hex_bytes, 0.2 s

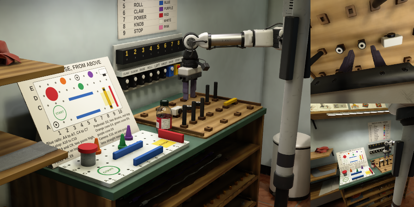R 144 488 1878, 0 100 -1, -58 -1 -81, 44. Base. Camera 568, 0 27 96, 100 -1 0

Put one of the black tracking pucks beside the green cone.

8077FF7FD8008008009AB800800800
